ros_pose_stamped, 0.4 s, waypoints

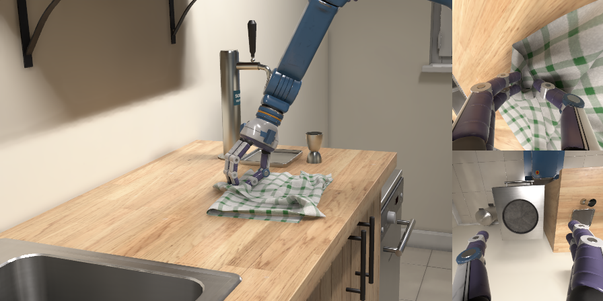R 532 -234 1334, 0 0 -100, 0 100 0, 126, tips 0 -75 146, 12 74 147, -12 74 147. L 616 453 938, 30 40 -87, -53 -69 -49, 19, tips 0 18 145, 12 -18 146, -12 -18 146. Camera 76 1709 1340, 40 -88 -23, -91 -41 -4
right_pose: {position: {x: 0.5323, y: -0.2338, z: 1.3338}, orientation: {x: 0.001, y: -1.000, z: 0.000, w: 0.001}}
right_gripper: {position: 0.1261}
right_thumb: {thumb_x: 0.0000, thumb_y: -0.0749, thumb_z: 0.1456}
right_index: {index_x: 0.0115, index_y: 0.0736, index_z: 0.1467}
right_middle: {middle_x: -0.0115, middle_y: 0.0736, middle_z: 0.1467}
left_pose: {position: {x: 0.6160, y: 0.4530, z: 0.9378}, orientation: {x: -0.915, y: 0.313, z: -0.079, w: 0.243}}
left_gripper: {position: 0.0193}
left_thumb: {thumb_x: 0.0000, thumb_y: 0.0180, thumb_z: 0.1452}
left_index: {index_x: 0.0115, index_y: -0.0184, index_z: 0.1463}
left_middle: {middle_x: -0.0115, middle_y: -0.0185, middle_z: 0.1462}

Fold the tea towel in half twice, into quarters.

right_pose: {position: {x: 0.5324, y: -0.2337, z: 1.3338}, orientation: {x: 0.001, y: -1.000, z: 0.000, w: 0.001}}
left_pose: {position: {x: 0.6164, y: 0.4508, z: 0.9332}, orientation: {x: -0.932, y: 0.320, z: -0.057, w: 0.163}}
left_gripper: {position: 0.0077}
left_thumb: {thumb_x: 0.0000, thumb_y: 0.0116, thumb_z: 0.1452}
left_index: {index_x: 0.0115, index_y: -0.0121, index_z: 0.1463}
left_middle: {middle_x: -0.0115, middle_y: -0.0121, middle_z: 0.1463}
